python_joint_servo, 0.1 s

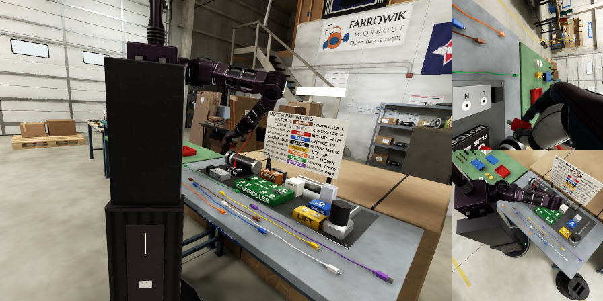R joints 94 118 -139 122 120 -9 -117, 271 -374 203, 53 -26 -81, 44 90 0, 3, tips 14 29 105, 13 50 105, 5 37 55, -8 35 49, -18 35 44. Torso joints 900. Base. Camera -876 -149 463, 96 -16 -24, -15 -99 8
arm.servo_j([1.635, 2.062, -2.424, 2.131, 2.089, -0.162, -2.048])
arm.gripper.move(0.003)
arm.move_thumb(0.014, 0.029, 0.105)
arm.move_index(0.013, 0.050, 0.105)
arm.move_middle(0.005, 0.037, 0.055)
arm.move_ring(-0.008, 0.035, 0.049)
arm.move_little(-0.018, 0.035, 0.044)
torso.move(0.900)
base.move(0.000, 0.000, 0.000)

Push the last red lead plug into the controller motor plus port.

arm.servo_j([1.889, 2.351, -2.473, 2.056, 2.116, -0.372, -2.358])
arm.gripper.move(0.000)
arm.move_thumb(0.014, 0.036, 0.103)
arm.move_index(0.014, 0.041, 0.103)
arm.move_middle(0.005, 0.038, 0.055)
arm.move_ring(-0.008, 0.036, 0.049)
arm.move_little(-0.018, 0.034, 0.044)
torso.move(0.899)
